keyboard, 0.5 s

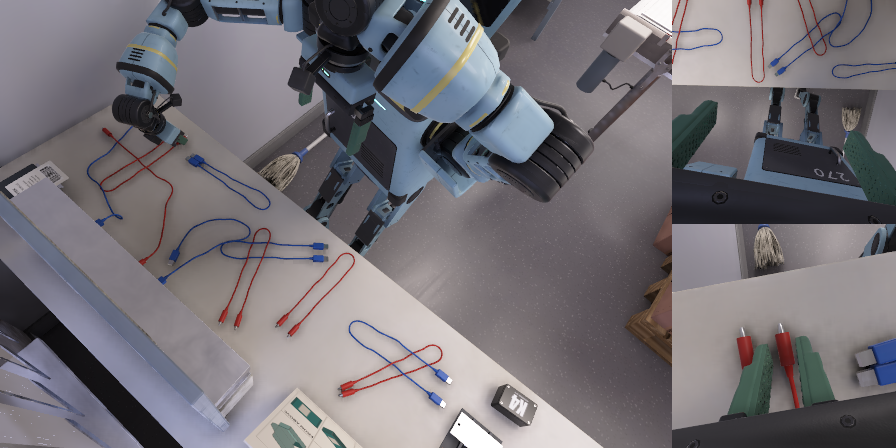R -305 985 814, 28 87 40, 81 0 -58, 22. L 63 489 465, 0 100 0, -63 0 77, 110. Base. Camera 1008, 13 86 50, 99 -15 0

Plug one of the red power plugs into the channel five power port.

R> f4 w1 x22
